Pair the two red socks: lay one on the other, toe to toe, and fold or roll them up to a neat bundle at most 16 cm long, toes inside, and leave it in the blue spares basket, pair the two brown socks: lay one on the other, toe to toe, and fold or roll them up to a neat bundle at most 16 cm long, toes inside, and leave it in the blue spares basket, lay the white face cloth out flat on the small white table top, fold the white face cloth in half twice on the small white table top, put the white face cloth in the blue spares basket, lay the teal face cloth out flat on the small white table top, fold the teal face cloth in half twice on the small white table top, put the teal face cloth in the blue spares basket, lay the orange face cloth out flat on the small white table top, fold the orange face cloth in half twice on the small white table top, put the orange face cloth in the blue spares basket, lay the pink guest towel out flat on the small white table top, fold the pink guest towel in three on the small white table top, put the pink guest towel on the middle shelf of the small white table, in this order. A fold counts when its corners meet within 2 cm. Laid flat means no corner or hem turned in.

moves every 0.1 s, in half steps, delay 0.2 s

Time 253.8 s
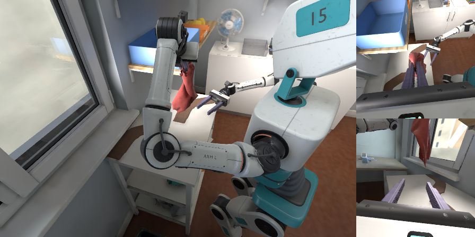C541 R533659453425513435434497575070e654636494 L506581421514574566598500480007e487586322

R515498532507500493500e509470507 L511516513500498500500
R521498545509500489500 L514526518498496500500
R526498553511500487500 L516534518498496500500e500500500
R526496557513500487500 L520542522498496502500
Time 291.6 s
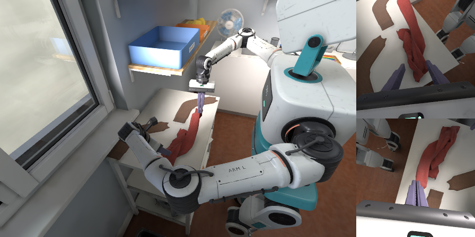C541 R527655441494598483401497516002e589578501 L480668387532587538576500436070e501599302

R515448514502500500500 L506496515491488507500
R518442518 L506498517489486507500
R518436522502500498500 L508498521489486507500
R519434526 L510498521489486509496
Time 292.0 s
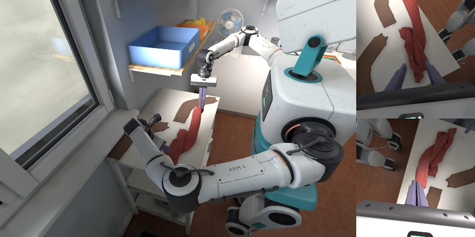C541 R529646444494599484401497517002e592576502 L481667390526590536581500441060e501597302

R521438528502500498500 L510498521489488507500
R523444533 L510498521489488505500
R522446535502500498500e532482503 L511500525491490505500
R520446536 L511500527491492505497
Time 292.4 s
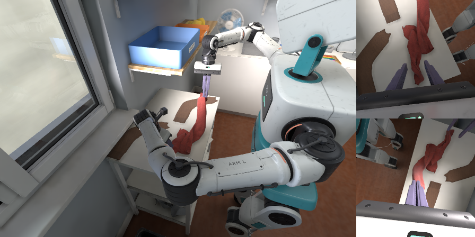C541 R534631450494599486401497517002e601572504 L483667395517594530587500451056e500592306

R518446540502500500500 L511500527491492505500
R517448544502500498500 L511500529491494505500
R519450544502500498500 L513502530494494503500
R519450544 L511504527494494503500
